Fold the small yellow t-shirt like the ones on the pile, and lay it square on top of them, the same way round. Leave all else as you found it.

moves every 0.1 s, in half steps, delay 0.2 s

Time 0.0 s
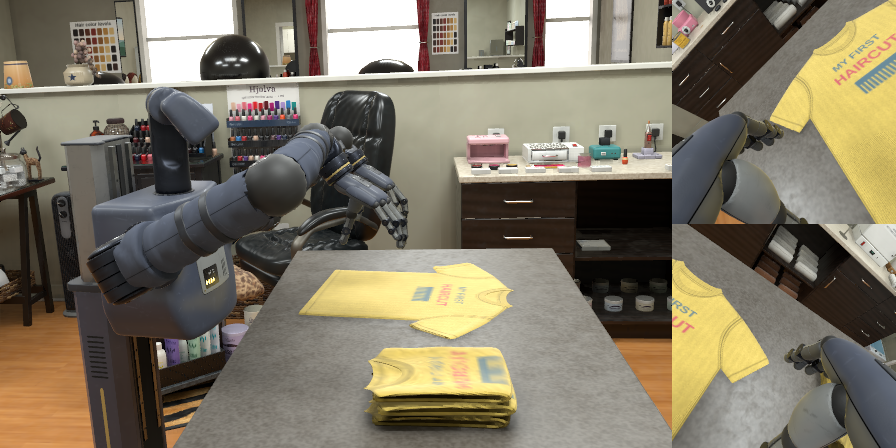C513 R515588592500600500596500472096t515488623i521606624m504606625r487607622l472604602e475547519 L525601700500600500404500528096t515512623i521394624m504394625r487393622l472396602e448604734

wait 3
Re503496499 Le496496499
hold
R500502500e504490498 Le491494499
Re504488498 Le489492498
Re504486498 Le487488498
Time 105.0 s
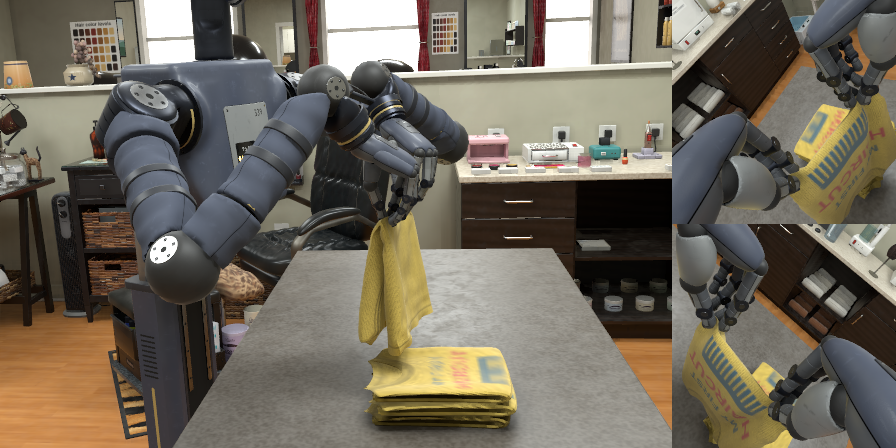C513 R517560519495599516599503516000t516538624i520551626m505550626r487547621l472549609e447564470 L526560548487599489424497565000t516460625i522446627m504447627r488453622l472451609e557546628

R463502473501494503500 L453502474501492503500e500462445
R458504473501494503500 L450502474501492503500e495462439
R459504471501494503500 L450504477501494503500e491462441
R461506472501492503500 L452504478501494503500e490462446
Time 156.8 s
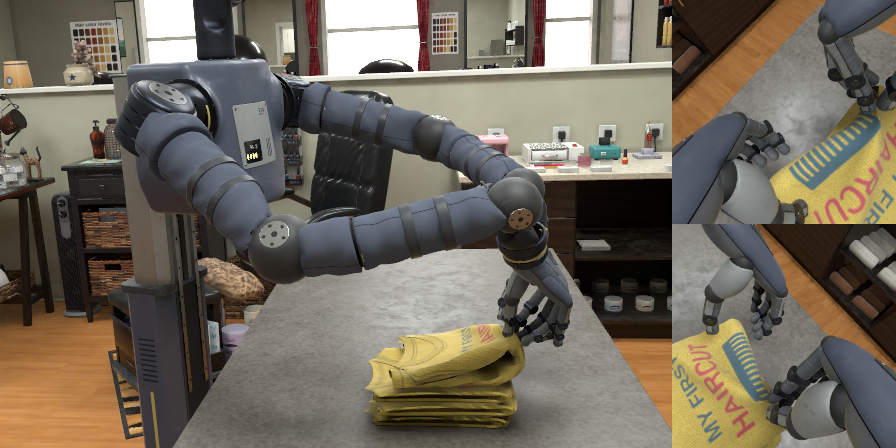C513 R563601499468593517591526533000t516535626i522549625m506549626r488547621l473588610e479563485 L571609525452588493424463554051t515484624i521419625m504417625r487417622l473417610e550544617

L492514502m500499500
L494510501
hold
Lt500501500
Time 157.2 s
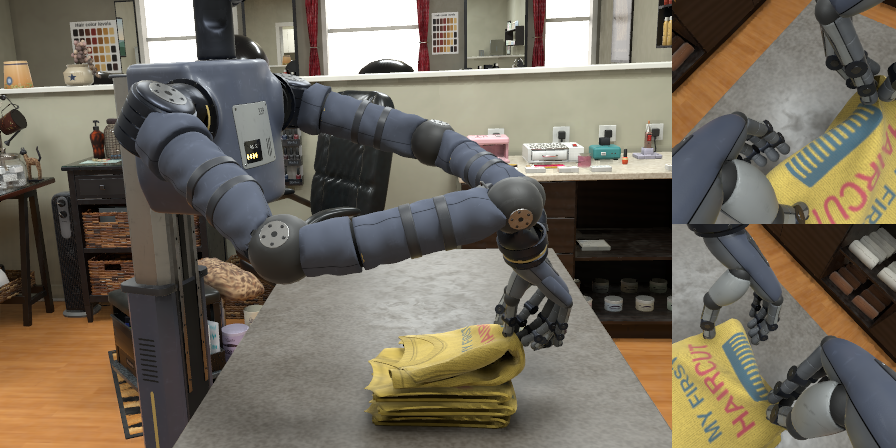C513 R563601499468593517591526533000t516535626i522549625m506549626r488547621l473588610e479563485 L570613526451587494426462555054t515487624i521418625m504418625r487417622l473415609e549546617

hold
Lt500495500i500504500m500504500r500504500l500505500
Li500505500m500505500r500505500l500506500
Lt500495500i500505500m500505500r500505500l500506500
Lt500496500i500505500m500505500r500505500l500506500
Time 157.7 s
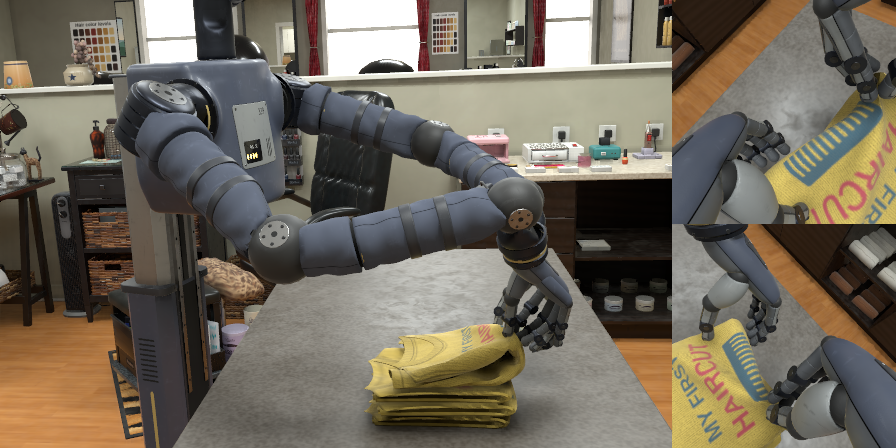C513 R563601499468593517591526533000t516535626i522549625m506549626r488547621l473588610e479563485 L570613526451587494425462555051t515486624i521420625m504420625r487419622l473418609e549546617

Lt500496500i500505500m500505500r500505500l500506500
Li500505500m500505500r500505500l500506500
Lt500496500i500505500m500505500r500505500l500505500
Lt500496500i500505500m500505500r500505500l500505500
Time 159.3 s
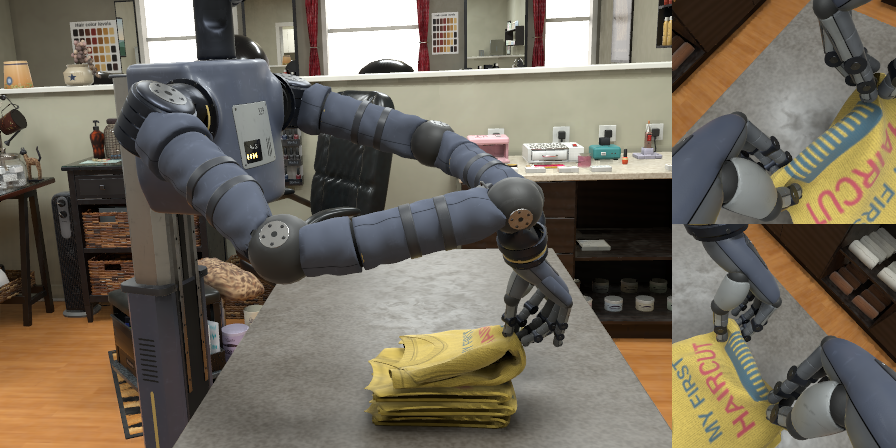C513 R563601499468593517591526533000t516535626i522549625m506549626r488547621l473588610e479563485 L570613526451587494425462555008t515468625i521446627m504445626r487445622l472446609e549546617

Lt500496499m500507499r500505500
Lt500488497i499506498m500504498
Lt501483495i499508497m500504497
Lt501481495i499509497
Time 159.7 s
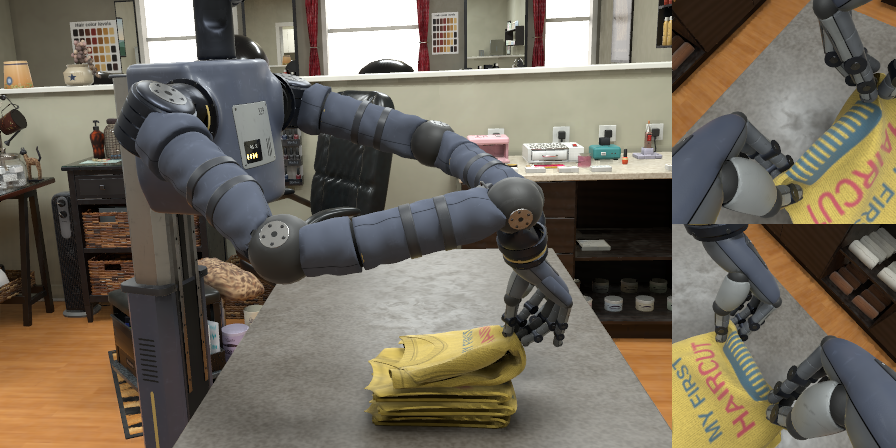C513 R563601499468593517591526533000t516535626i522549625m506549626r488547621l473588610e479563485 L570613526451587494425462555005t515469626i522449626m504449627r487452622l473451609e549546617

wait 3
Lt501477492i498513495m501507497
L499496502t503469487i497517492m501509495
R498490499498502499500 L496486502499500494500t503468487e508484510
R496480499499504497500 L493474503498502492500i496517493
R496474499501504496500 L493464503498502489500
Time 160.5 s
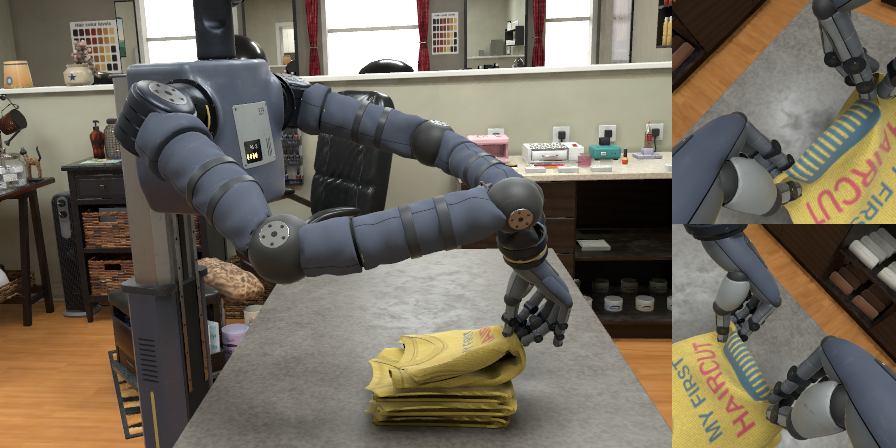C513 R563600499468593517591526532000t516535626i522549625m506549626r488547621l473588610e479563485 L570613526451587494425462555003t516466626i524449626m503448626r487452622l473451609e549546617

R494474501501504496500 L492462504498502489500
R496470499499506494500e489494483 L491458503498502489500t502468487
R496468499499506494500 L491458503498502489500
R494464498499506494500 L492454502498502489500
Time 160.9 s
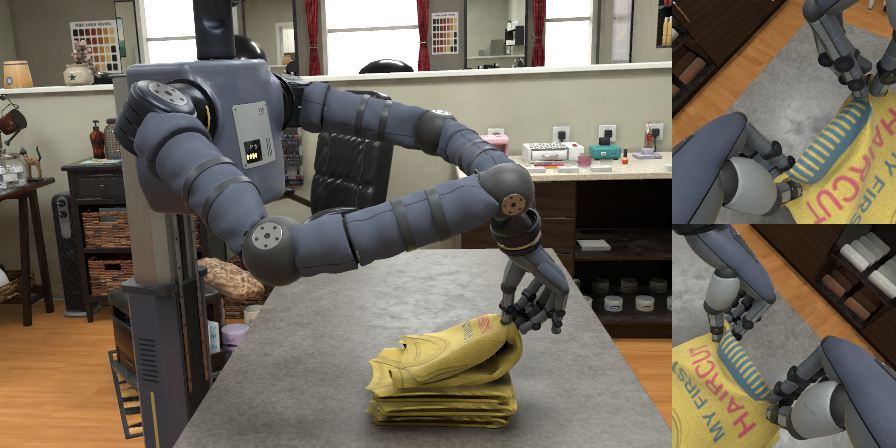C513 R562596498471594518593523530000t516535626i522549625m506549626r488547621l473588610e477563483 L569607526458590493423469556003t516466626i525449626m503448626r487452622l473451609e551541621

R493464500499506497500 L491454503499502487500
R493462500501506496500 L488454504497502486500e508464513
R493460503499504494500 L488454504497502486500e507466514
R491460503499502494500 L488452504498502489500
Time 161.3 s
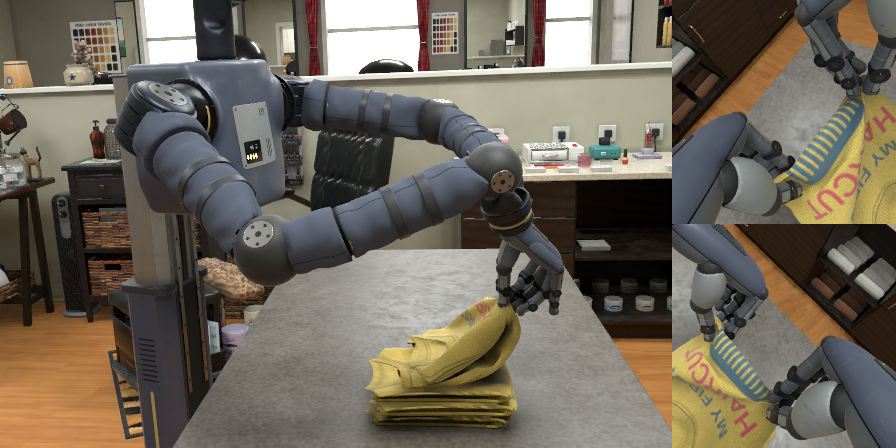C513 R561588498475595518595520525000t516535626i522549625m506549626r488547621l473588610e475562480 L567596527467594492422477558003t516466626i525449626m503448626r487452622l473451609e553535625

R491458503499502494500 L487452501498502492500
R489456502500500493500 L489450502499500494500
R489456502500500493500 L488450504499500494500
R491456503499500494500 L489450505500500493500
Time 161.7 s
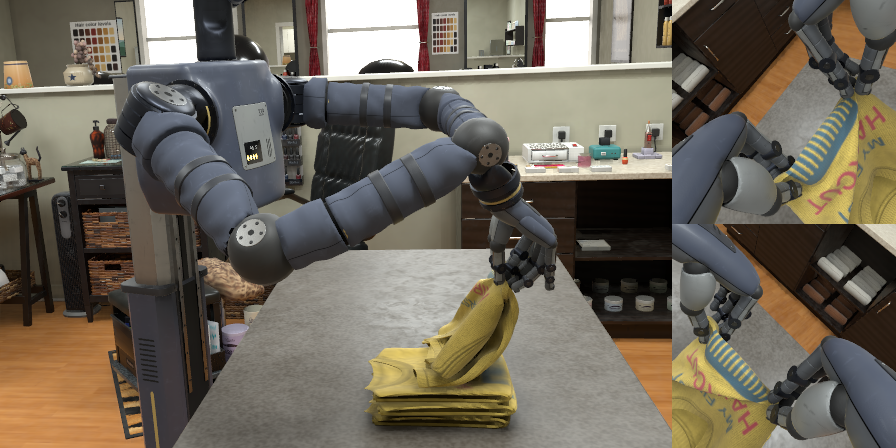C513 R559579499480596518596516523000t516535625i522549625m506549626r488547621l473588610e473561478 L564586527474596490421485559003t516466626i525449626m503448626r487452622l473451609e554529627

R491456503497500493500 L489452505500500493500
R491454503497500493500e498494496 L488450504499500494500e501468506
R491454503500500493500e497486491 L486452503497500493500e501468506
R489456505500500493500 L489454502498500492500
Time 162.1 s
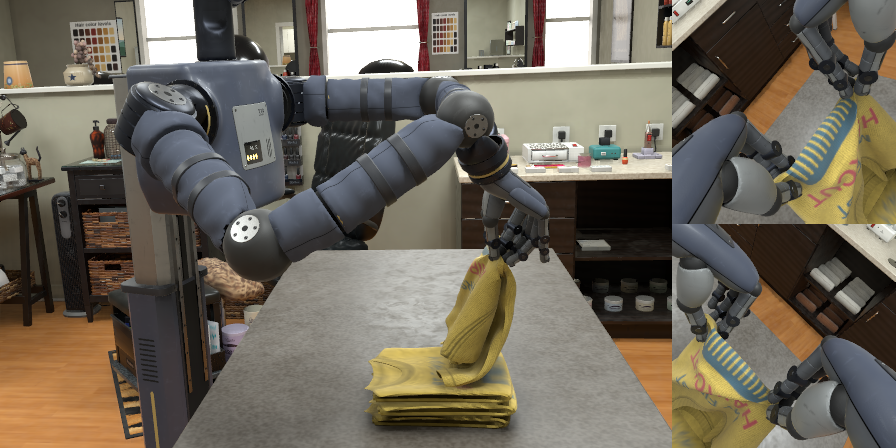C513 R557571499485597517597511523000t516535625i522549625m506549626r488547621l473588610e472559476 L563577528479597490420489559003t516466626i525449626m503448626r487452622l473451609e555524629

R488458504499500494500 L489456502499500494500
R488458504499500494500 L489458502499500494500
R489458502499500494500 L491458503499500494500
R488460504499500494500 L491460503499500494500
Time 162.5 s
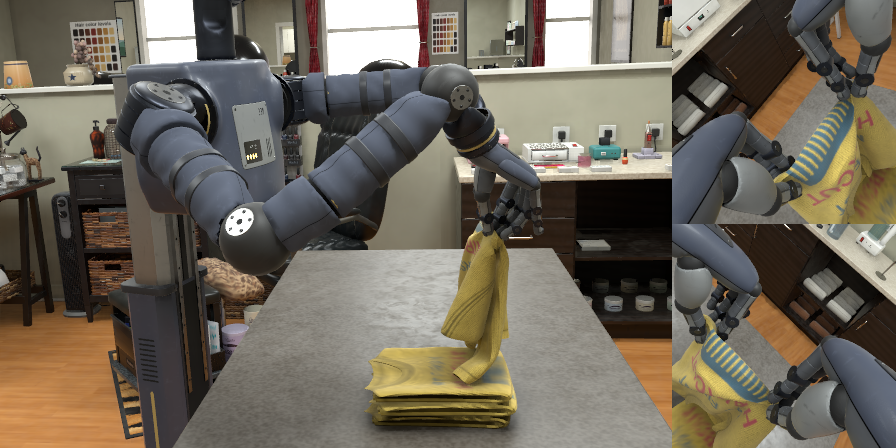C513 R555561500490598516597506522000t516535625i522549625m506549626r488547621l473588610e472556474 L560566529484598489419494559003t516466626i525449626m503448626r487452622l473451609e555518630

R488460504499500494500 L491462503499500494500
R491462503499500494500 L492466502499502494500
R493466503499500494500 L492468502499502494500
R493470503 L492470502499500494500e497478501
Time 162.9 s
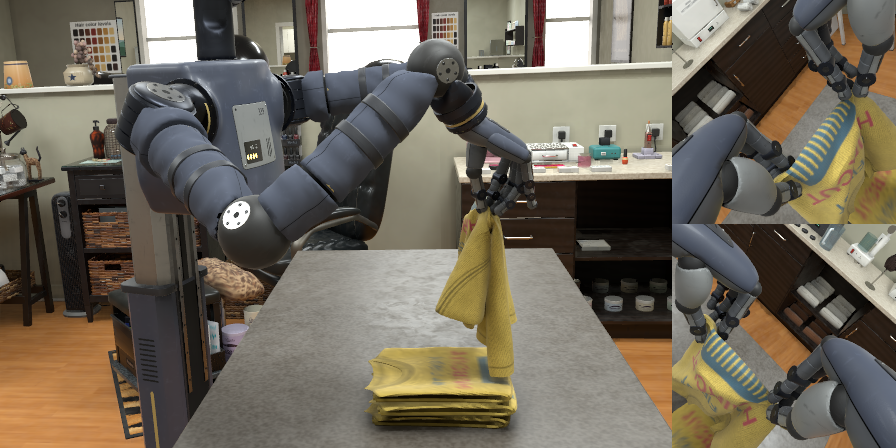C513 R553552501495599515597502522000t516535625i522549625m506549626r488547621l473588610e472554473 L558558529488599488419498559003t516466626i525449626m503448626r487452622l473451609e555513631

R493472503499500497500 L492476502e497480501
R496482502 L494486501
hold
hold
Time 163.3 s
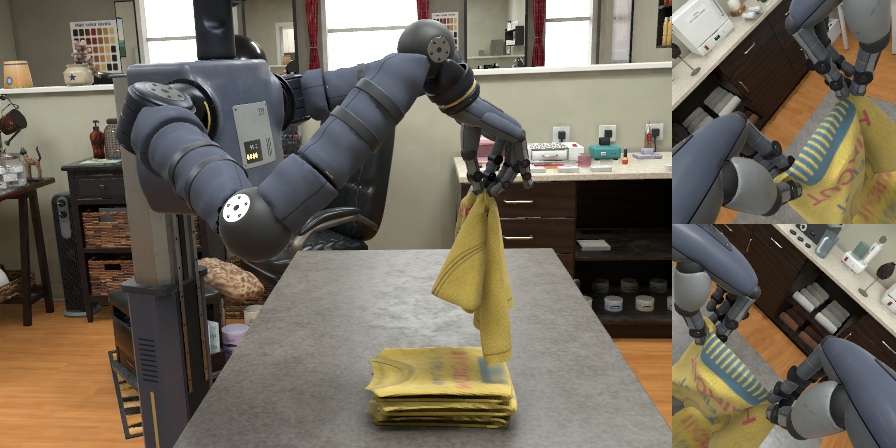C513 R552546501497599515597499522000t516535625i522549625m506549626r488547621l473588610e472551472 L557552530491599487419501559003t516466626i525449626m503447626r487452622l473451609e554509631

hold
hold
hold
hold
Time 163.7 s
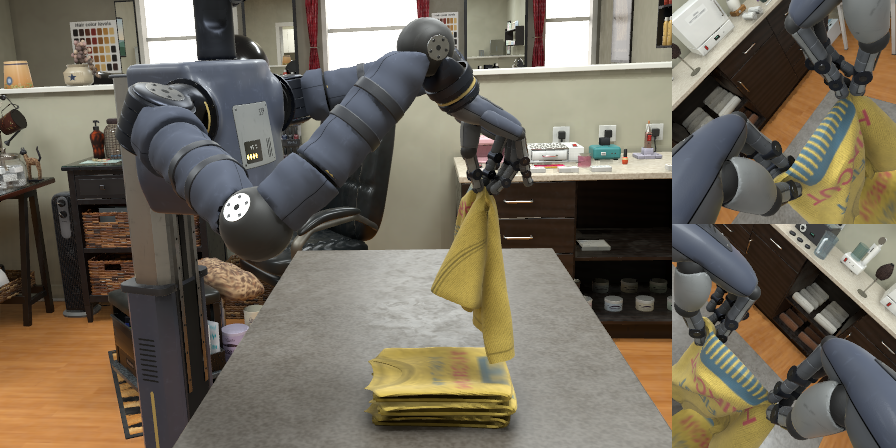C513 R552546501497599515597499522000t516535625i522549625m506549626r488547621l473588610e472551472 L557552530491599487419500559003t516466626i525449626m503447626r487452622l473451609e554509631

L500500500
hold
hold
hold
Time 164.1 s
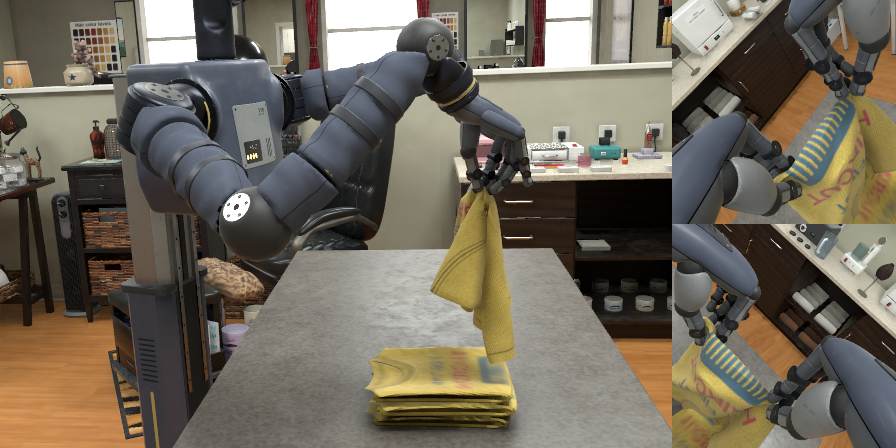C513 R552546501497599515597499522000t516535625i522549625m506549626r488547621l473588610e472551472 L557552529491599487419500559003t516466626i525449626m503447626r487452622l473451609e554509631

hold
hold
hold
hold
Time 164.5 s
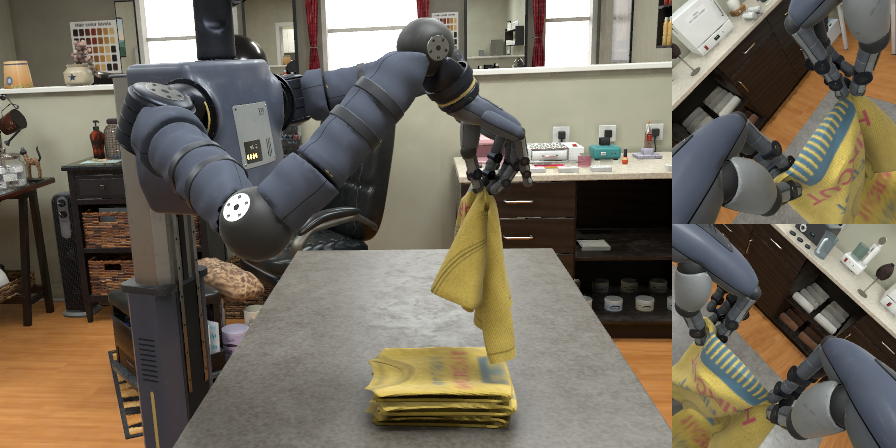C513 R552546501497599515597499522000t516535625i522549625m506549626r488547621l473588610e472551472 L557552529491599487419500559003t516466626i525449626m503447626r487452622l473451609e554509631

hold
Lm502510495
hold
B499500504
B497500517
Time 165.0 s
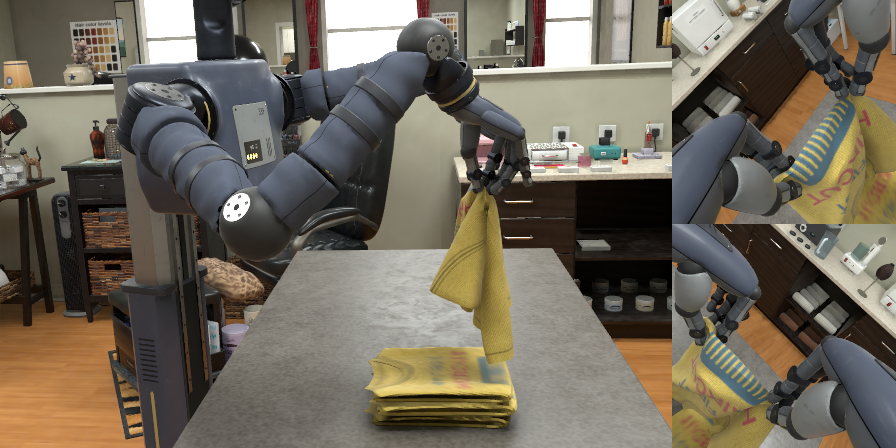C513 R552546501497599515597499522000t516535625i522549625m506549626r488547621l473588610e472551472 L557552529491599487419500559003t516466626i525449626m503447626r487452622l473451609e554509631

B494500536
R500498507 L500498507 B491500552
R501498510498498499500 L501498510498500499500 B489499562
B488499565
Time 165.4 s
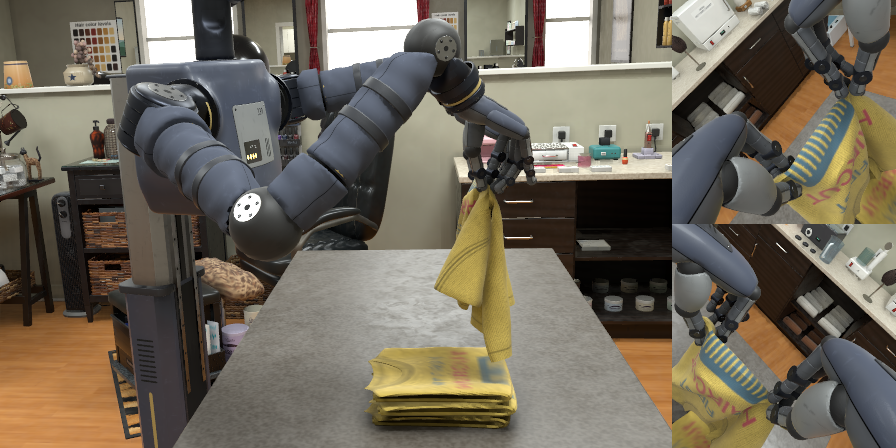C513 R555546507497599515596499527000t516535625i522549625m506549626r488547621l473588610e477551474 L559552535492599487417500555003t516466626i525449626m504447626r487452622l473451609e551509637

R499498502 B489499561
B491500549
B494500534
B497500515
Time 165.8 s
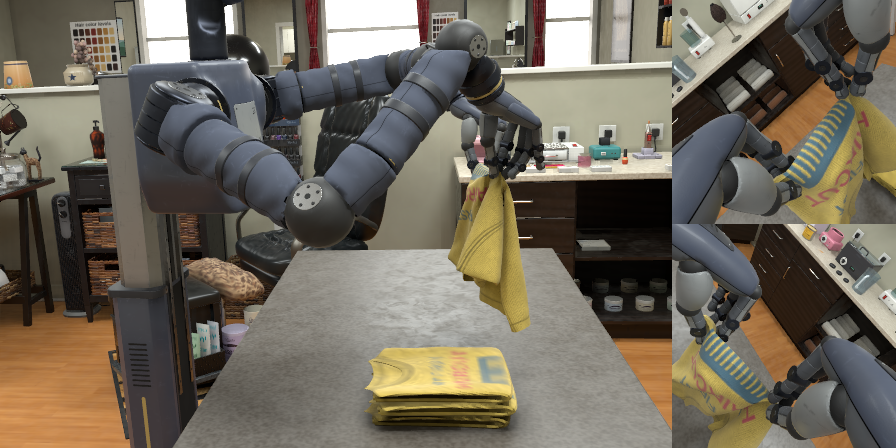C513 R564546534494599513589499545000t516535625i522549625m506549626r488547621l473588610e494551486 L563552562495599485408501539003t515466626i525449626m504447626r487452622l473451609e536509660

R499500494 L502500494
R499500494
hold
hold
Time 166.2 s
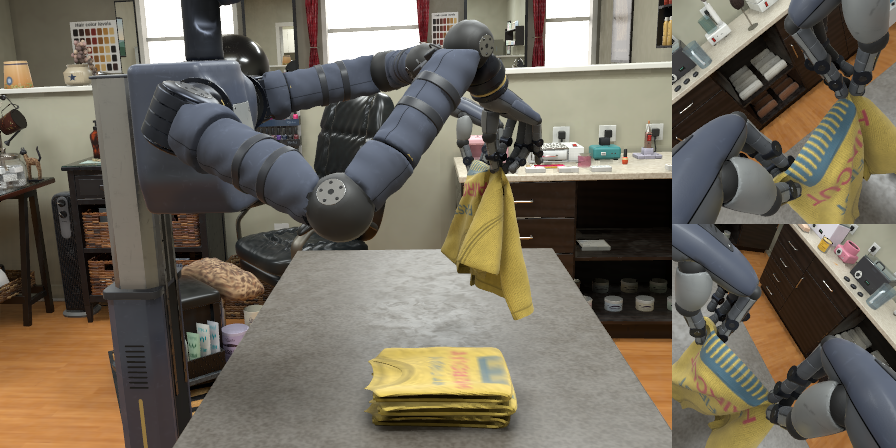C513 R566546542494599513586499550000t516535625i522549625m506549626r488547621l473588610e499551490 L563552570496599485406501533003t515466626i525449626m504447627r487452622l473451609e531509666

hold
hold
hold
hold
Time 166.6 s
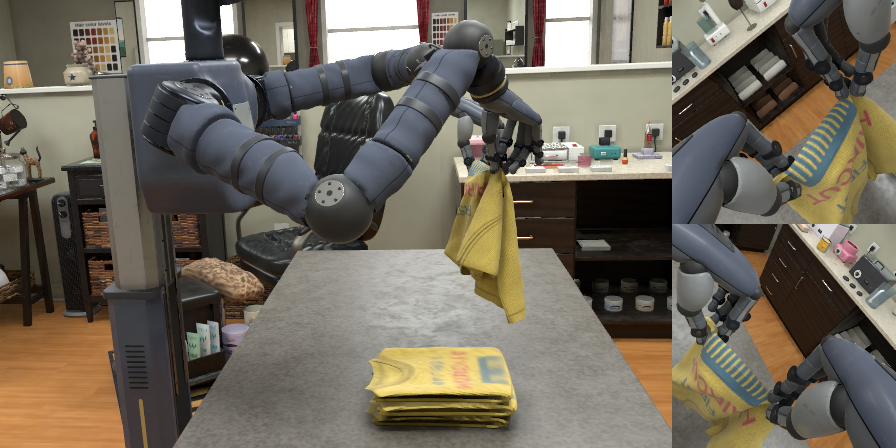C513 R566546541494599513586499550000t516535625i522549625m506549626r488547621l473588610e499551490 L563552570496599485406501533003t515466626i525449626m504447627r487452622l473451609e531509666

hold
hold
hold
hold
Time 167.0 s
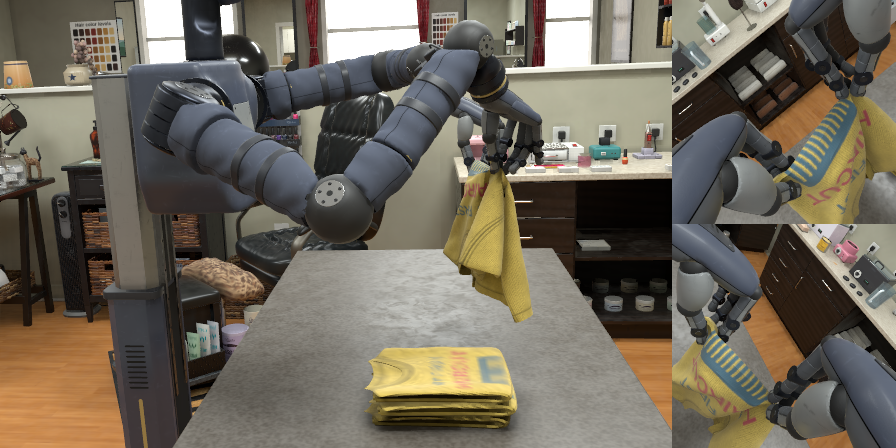C513 R566546541494599513586499550000t516535625i522549625m506549626r488547621l473588610e499551490 L563552570496599485406501533003t515466626i525449626m504447627r487452622l473451609e531509666

R502500501 L502500501
R512500508500502500500 L514500507500502500500
R523500515501504498500 L530500517501504498500
R532500521499506497500 L540500524499506497500
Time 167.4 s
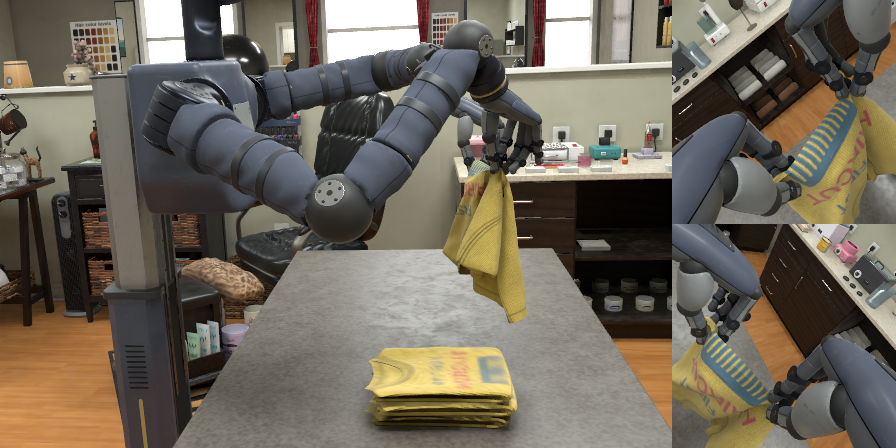C513 R566546541494599513586499550000t516535625i522549625m506549626r488547621l473588610e499551490 L563552570496599485406501533003t515466626i525449626m504447627r487452622l473451609e531509666

R535502523499508497500 L546500525499508497500
R537502527499508497500 L549500527499508497500
R539504528499510497500 L549502527499508497500
R540504531499510497500 L549504527501510496500
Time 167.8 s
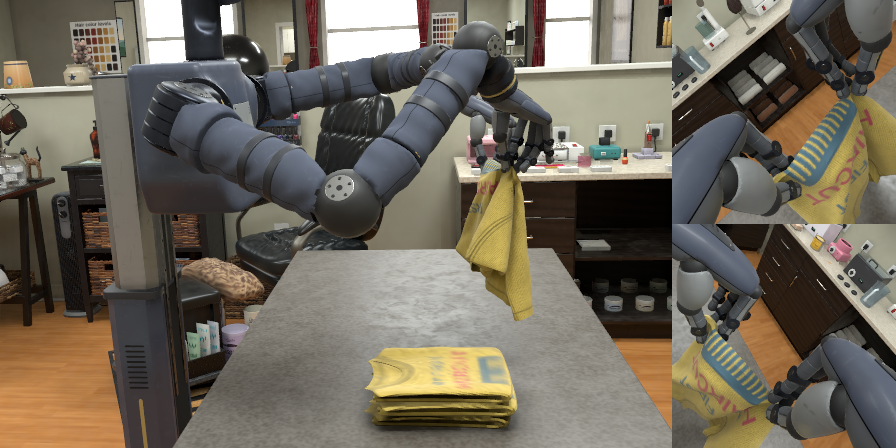C513 R571546545495599513588498547000t516535625i522549625m506549626r488547621l473588610e502550494 L570552573496599485407502536003t515466626i525449626m504447627r487452622l473451609e530511669

R542506535501510496500 L549504532501510496500
R542506537501510496500 L549506535499510497500
R542506537501510496500 L551508536499510497500e496506514
R541506536501508496500 L550508537501508496500
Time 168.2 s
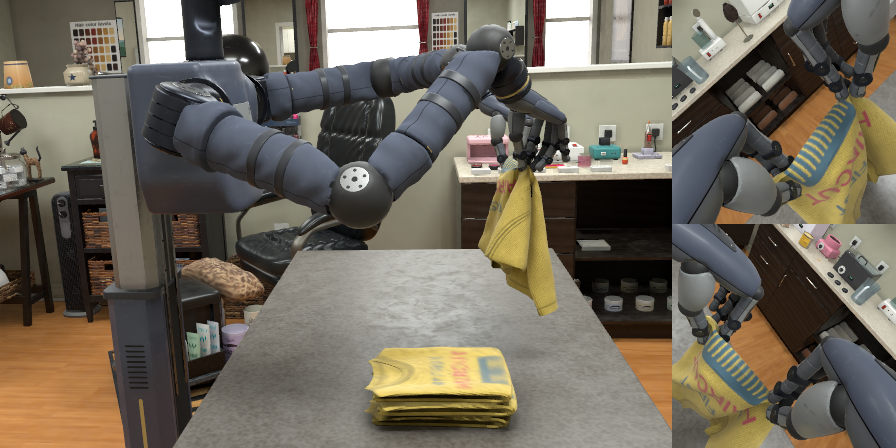C513 R581547552498599513591496540000t516535625i522549625m506549626r488547621l473588610e507548500 L581553580497599486410504544003t515466626i525449626m504447627r487452622l473451609e530514672

R536510536501508496500 L546506540499508494500
R535512537501508496500 L541510539499508494500
R533516541499506494500 L541514539499506494500
R531518540499506494500 L540516538499504494500
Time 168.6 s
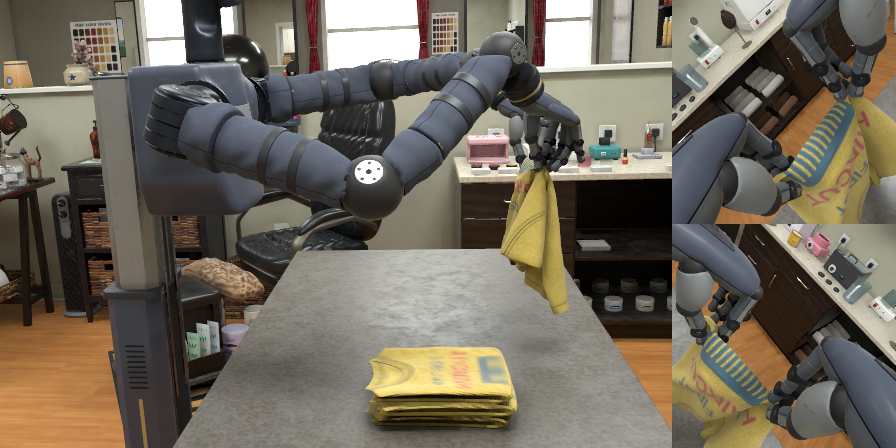C513 R590549560501599514594494534000t516535625i522549625m506549626r488547621l473588610e511547508 L592555588499599486413506550003t516466626i525449626m504447627r487452622l473451609e529516675

R529522536499506494500 L538520537499504494500
R526524534499506494500 L533520534499506494500
R524524533501506496500 L530518531501506496500
R521522530501504496500 L525516531501504496500
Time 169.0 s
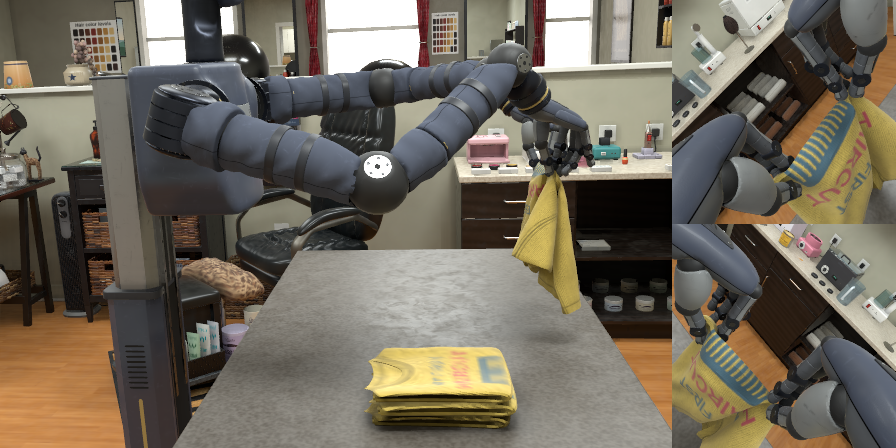C513 R597553568505599513595491530000t516535625i522549625m506549626r488547621l473588610e514547515 L601558596502599485416510553003t516466626i525449626m504447627r487452622l473451609e528520678

R517520525499504497500 L521514526
R509510515499502497500 L511510517499502497500
R504502505
hold
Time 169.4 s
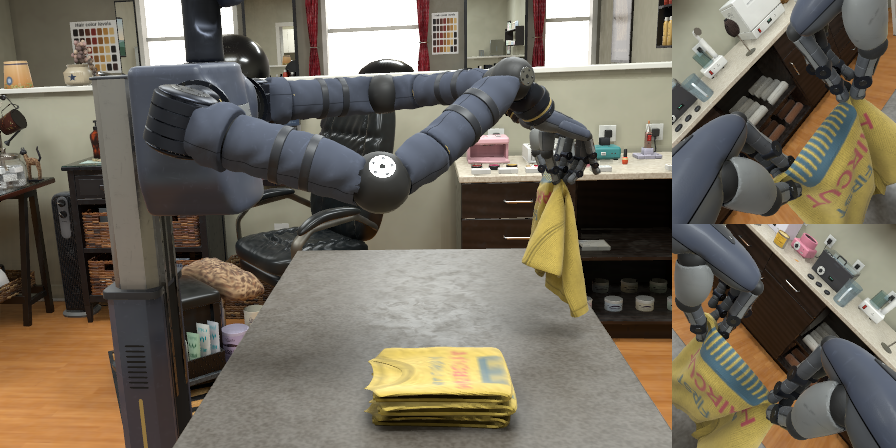C513 R602558574508599513596489527000t516535625i522549625m506549626r488547621l473588610e515548521 L607562602504599486418512556003t516466626i525449626m504447627r487452622l473451609e528523679

hold
hold
hold
hold
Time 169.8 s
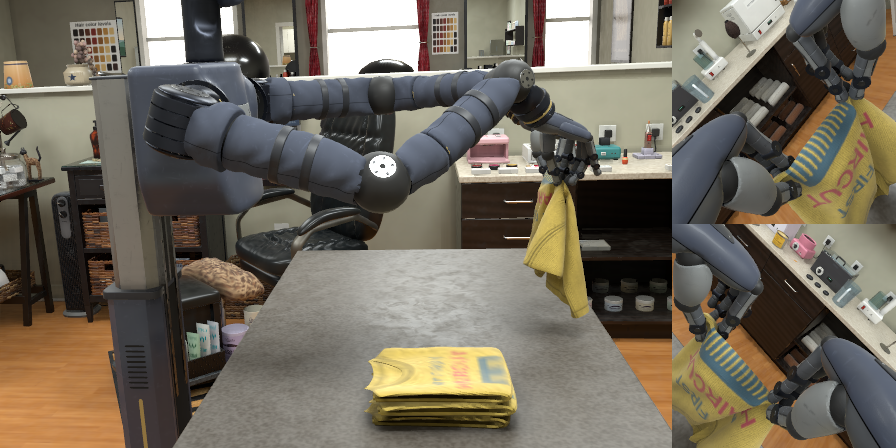C513 R603558575509599512596488527000t516535625i522549625m506549626r488547621l473588610e515548522 L607562603505599485418512556003t516466626i525449626m504447627r487452622l473451609e528524680

hold
hold
hold
hold
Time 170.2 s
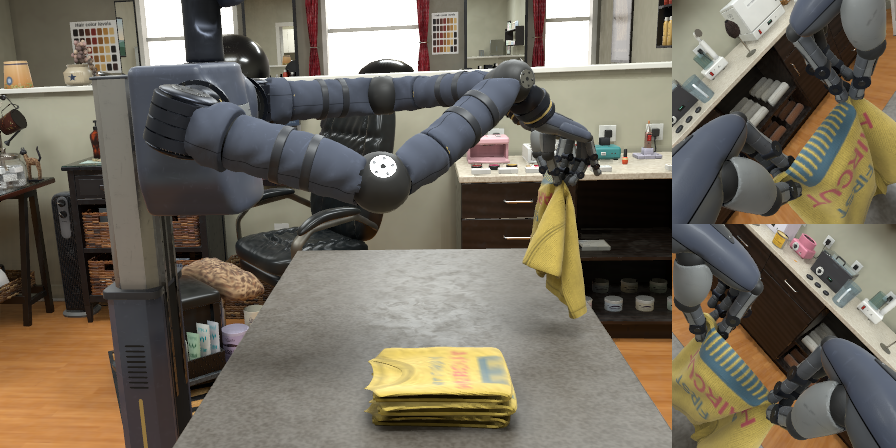C513 R603558575509599512596488527000t516535625i522549625m506549626r488547621l473588610e515548522 L607563603505599485418512556003t516466626i525449626m504447627r487452622l473451609e528524680

hold
hold
hold
hold
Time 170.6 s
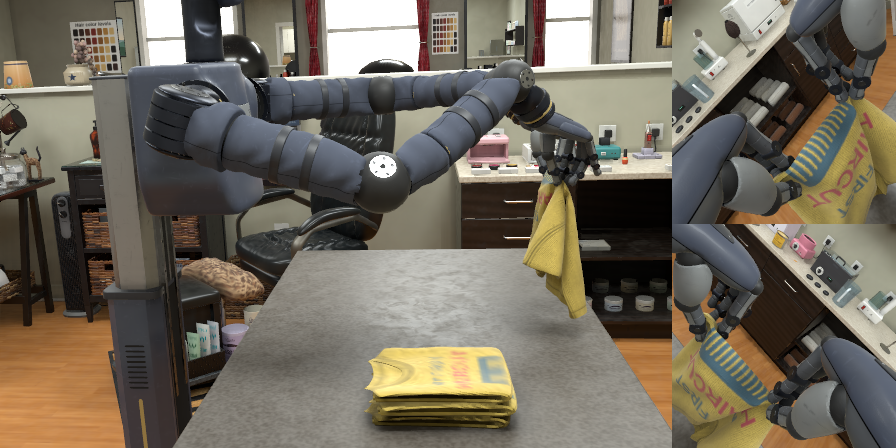C513 R603558575509599512596488527000t516535625i522549625m506549626r488547621l473588610e515548522 L607562603505599485418512556003t516466626i525449626m504447627r487452622l473451609e528524680

hold
hold
hold
R496512499 L497510501
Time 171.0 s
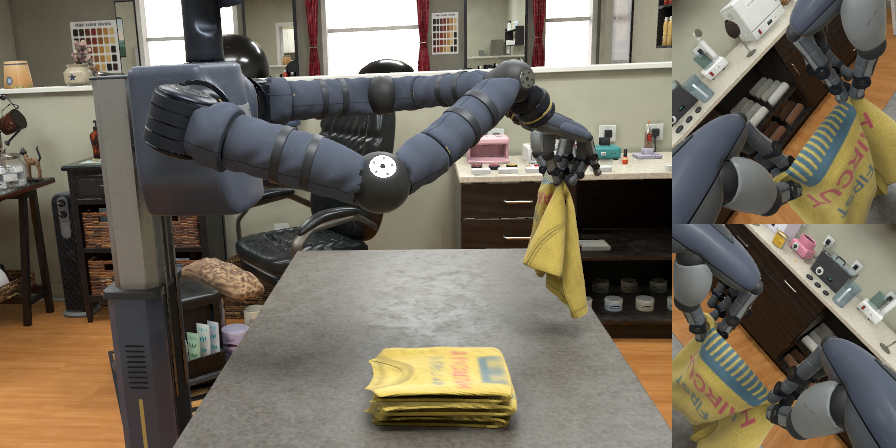C513 R603558575509599512596488527000t516535625i522549625m506549626r488547621l473588610e515548522 L607562603505599485418512556003t516466626i525449626m504447627r487452622l473451609e528524680

R491524499499500497500 L492524502499500497500e495506511
R488532500499500494500 L489532502e492508516
R487534501499500494500 L486534503499500494500
R483540503501500496500 L484536502499500494500
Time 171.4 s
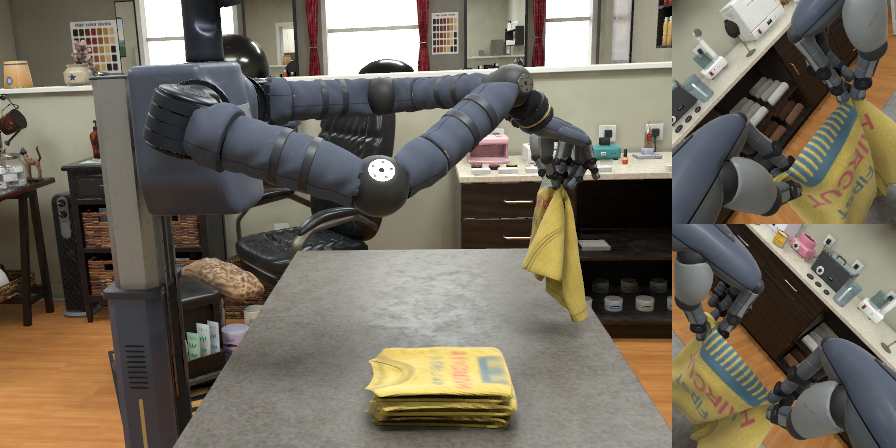C513 R602561575510599512596487527000t516535625i522549625m506549626r488547621l473588610e514550521 L606565603505599485418513556003t516466626i525449626m504447627r487452622l473451609e527524681

R483538503501500496500 L484536502499500494500
R482540502499500494500 L482538502499500494500
R480540501499500494500 L479538503499500494500
R476540504499500494500 L475538505499500494500
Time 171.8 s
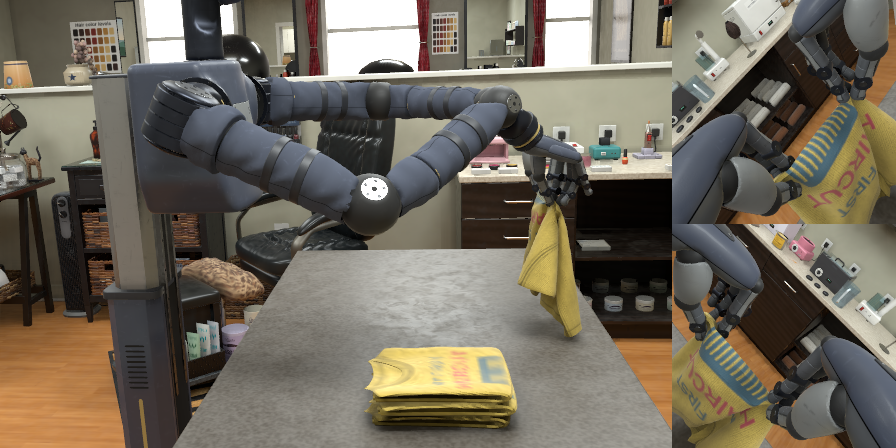C513 R599568575513598512595484527000t516535625i522549625m506549626r488547621l473588610e510557518 L604572604509598485419516556003t516466626i525449626m504447627r487452622l473451609e526528684

R472540503500500493500 L471536505498502492500
R468540505498500492500 L467538507498500492500
R465540506498500492500 L465538506498500492500
R462540506498500492500 L461536508500500493500e480520527
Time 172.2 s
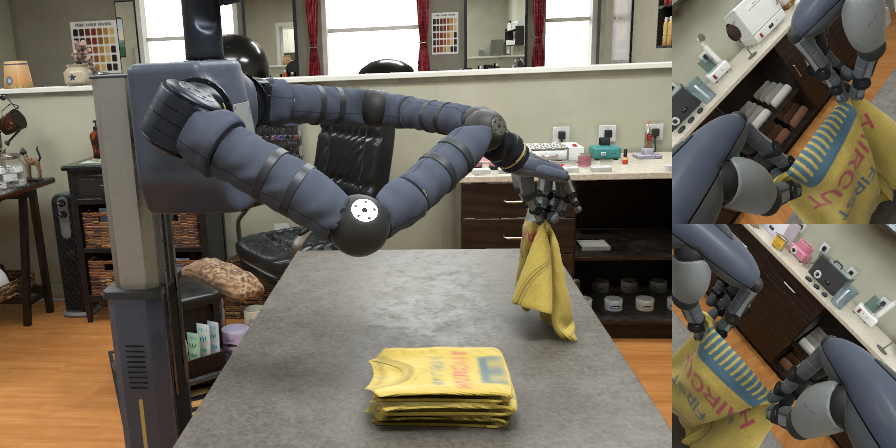C513 R594577576518598511594479527000t516535625i522549625m506549626r488547621l473588610e505564515 L599581605514598484420521556003t516466626i525449626m504447627r487452622l473451609e523532689

R460540507500500493500 L458536509499500494500e481518526
R460538507500500493500e469530482 L458538509497500493500
R461538505497500493500 L461538508498500492500
R462538506497500493500 L462534506498502492500
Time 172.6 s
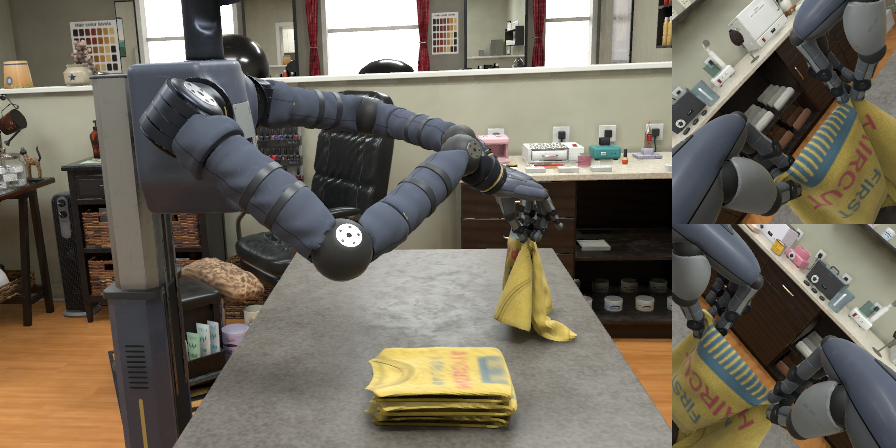C513 R588585577524597510593474527000t516535625i522549625m506549626r488547621l473588610e498573512 L592587606519597483421525556003t516466626i525449626m504447627r487452622l473451609e519537695

R462540506499500494500 L464532507500500493500
R462538506499500494500 L462532506499500494500
R463536505499500494500 L462532506499500494500
R463534505500500493500 L465532506499500494500
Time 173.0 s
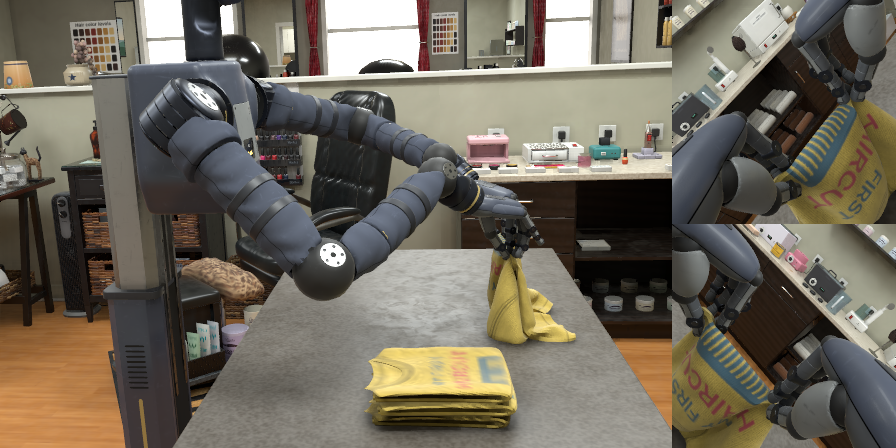C513 R579594579529595509591470527000t516535625i522549625m506549626r488547621l473588610e491579509 L583596608524595482423530556003t516466626i525449626m504447627r487452622l473451609e513544699

R463532505499500494500 L467532507500500493500
R465530506499500494500 L465530506500500493500
R468528505499500494500 L466528504499500494500
R468526505499500494500 L468526505498500496500
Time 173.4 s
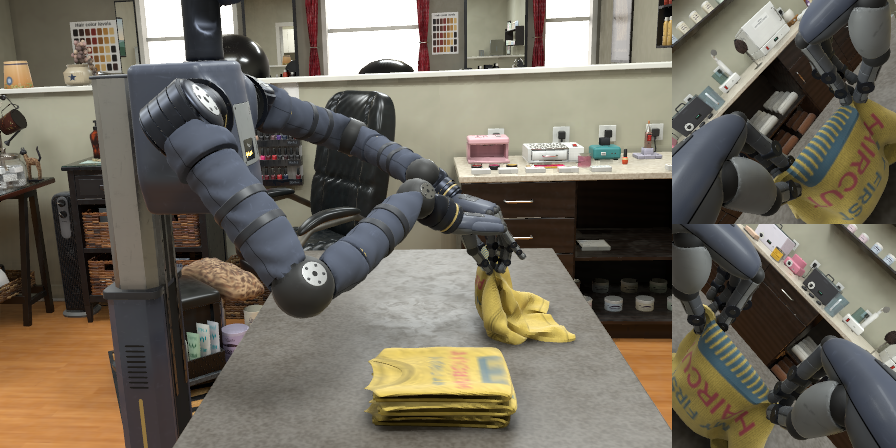C513 R571601580533594509590466527000t516535625i522549625m506549626r488547621l473588610e483585508 L576603609529594481424534555003t516466626i525449626m504447627r487452622l473451609e508551702

R471524505499500494500 L471524505499500494500
R473524504 L473524504499500494500
R477520502499500497500 L477520502
R486512500 L487510501499502497500
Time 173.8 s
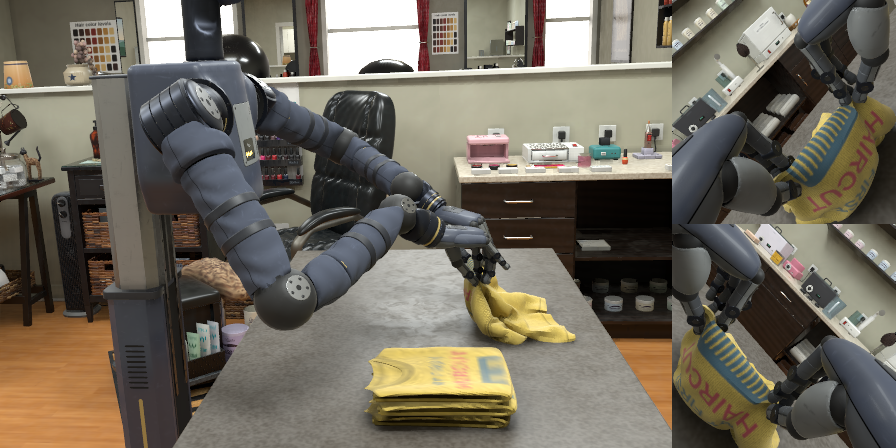C513 R564607581537592508588462528000t516535625i522549625m506549626r488547621l473588610e476589508 L569608610533593481425538555003t516466626i525449626m504447627r487452622l473451609e502556705

L496504502
L500500500500500500500
L500500500
L500500500
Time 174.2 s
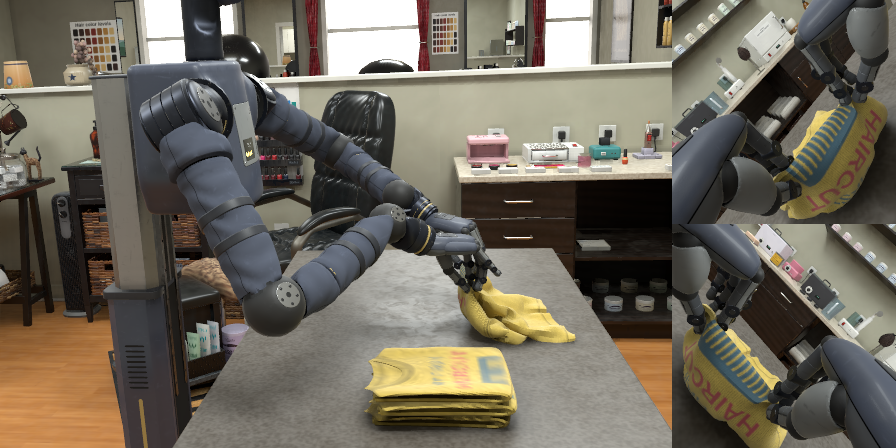C513 R561609581539592508588461528000t516535625i522549625m506549626r488547621l473588610e473591507 L566611610534592480427540555003t516466626i525449626m504447627r487452622l473451609e500559706

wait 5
L499500502
hold
L500500500
hold
R497502501 L498500499
R490504501499500497500 L491502503499500497500
R482506502 L481504504
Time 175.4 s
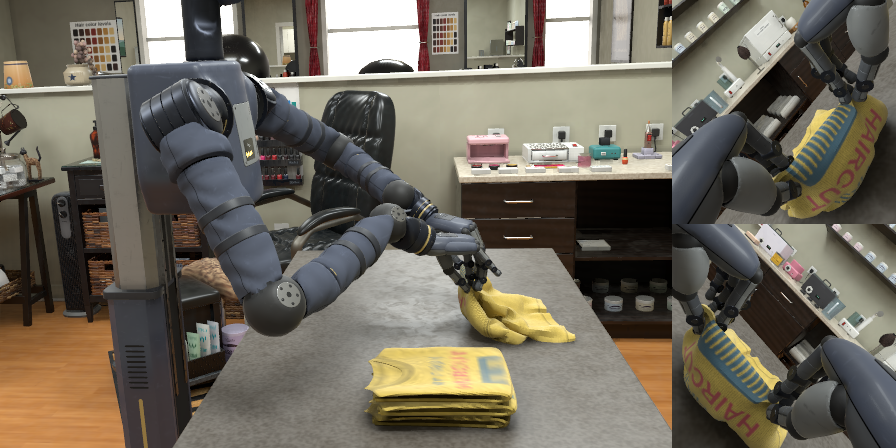C513 R561609581538592508588461528000t516535625i522549625m506549626r488547621l473588610e473591507 L566611611534592480426539555003t516466626i525449626m504447627r487452622l473451609e500559706

R475510505501500496500 L474508507499500497500
R472512506499500494500 L472510506499500494500e482506510
R470514506499500494500 L468512505499500494500e479508510
R468514505499500494500 L465512503499500494500
